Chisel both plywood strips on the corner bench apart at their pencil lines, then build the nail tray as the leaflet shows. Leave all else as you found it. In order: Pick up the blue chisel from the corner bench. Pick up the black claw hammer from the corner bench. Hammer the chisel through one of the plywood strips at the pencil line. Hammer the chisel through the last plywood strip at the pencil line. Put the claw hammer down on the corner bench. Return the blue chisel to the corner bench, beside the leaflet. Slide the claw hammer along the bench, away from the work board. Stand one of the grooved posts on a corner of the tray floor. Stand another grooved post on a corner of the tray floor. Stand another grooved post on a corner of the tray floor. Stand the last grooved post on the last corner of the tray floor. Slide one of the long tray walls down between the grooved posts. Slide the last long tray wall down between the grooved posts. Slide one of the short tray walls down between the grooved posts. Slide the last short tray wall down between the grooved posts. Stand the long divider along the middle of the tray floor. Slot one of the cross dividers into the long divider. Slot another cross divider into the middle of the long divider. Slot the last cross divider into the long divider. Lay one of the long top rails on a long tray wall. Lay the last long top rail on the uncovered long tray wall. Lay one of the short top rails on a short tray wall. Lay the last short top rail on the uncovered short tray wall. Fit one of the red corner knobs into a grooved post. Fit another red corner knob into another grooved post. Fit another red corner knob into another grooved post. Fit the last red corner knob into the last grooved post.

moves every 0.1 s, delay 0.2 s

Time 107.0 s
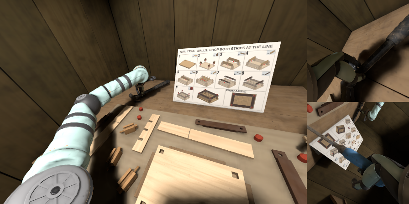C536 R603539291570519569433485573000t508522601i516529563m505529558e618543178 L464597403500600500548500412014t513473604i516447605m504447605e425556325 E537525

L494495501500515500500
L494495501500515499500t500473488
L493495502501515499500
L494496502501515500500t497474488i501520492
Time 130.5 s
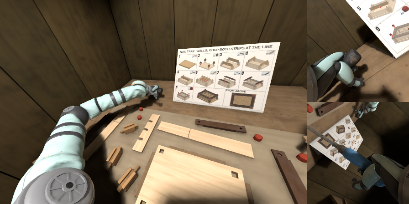C536 R603539291570519568433485573000t508522601i516529563m505529558e618544178 L496598392530593521466531411000t508479603i516471561m505470562e413564321 E537525

hold
Lt494501500
Lt488502500
Lt485502499
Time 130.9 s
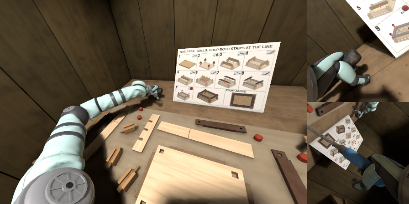C536 R603539291570519568433485573000t508522601i516529563m505529558e618543178 L496599392530593521466531411000t523483603i516471561m504470561e413564320 E537525

L500497499t488503499
L500493499499501498500t495503500
L501489498499501496500t506503500
Lt512503500
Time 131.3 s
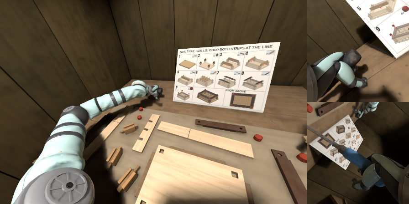C536 R603539291570519568433485573000t508522601i516529563m505529558e618544178 L497598392531593520466531411001t509484603i516471561m504470561e413564320 E537525

L500495498t513504500
Lt511505499
Lt501503500
Lt493500502m500498495
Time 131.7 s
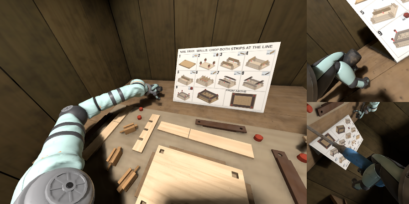C536 R603539291570519568433485573000t508522601i516529563m505529558e619543178 L497596392534592519467531411005t520488603i516471561m504471561e413563320 E537525

Lt490482501m500499494
Lt493477499
Lt498474496
Lt503473491
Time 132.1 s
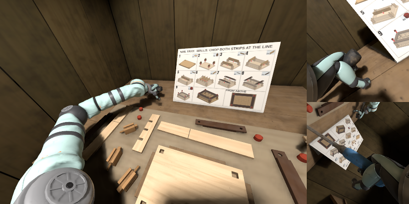C536 R603539291570519568433485573000t508522601i516529563m505529558e619543178 L497596392534592519467531411000t514479604i516471561m504470561e413563320 E537525

Lt505473487
Lt506475484
Lt505477482
L500498498499500500500t505480481
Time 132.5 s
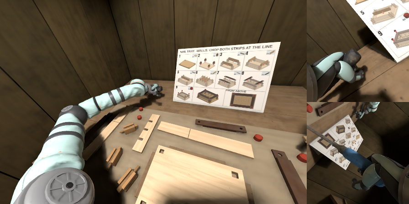C536 R603539291570519568433485573000t508522601i516529563m505529558e619543178 L497596392534592520467531411000t516458597i516471561m504470561e413563320 E537525

Lt503481483
Lt503483486
hold
hold
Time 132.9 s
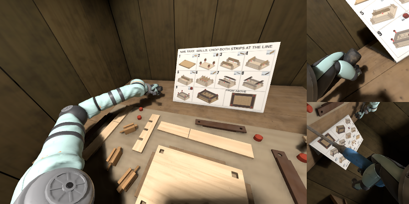C536 R603539291570519568433485573000t508522601i516529563m505529558e618543178 L497596392534592519466531411000t516450588i517470561m504470561e413563320 E537525

L500494498
L500489498
L499482498
L499475498
L499468495
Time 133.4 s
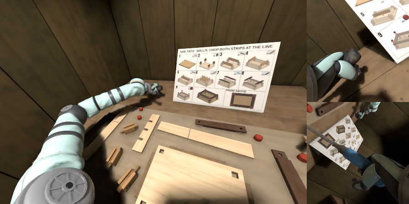C536 R603539291570519568433485573000t508522601i516529563m505529558e618543178 L497593392535592519466531411000t516450588i517470561m505470561e412561320 E537525

L497462491t501484488
L495456486501501502500t500484488
L495453481502502504500t499484487
L499458480503505507500
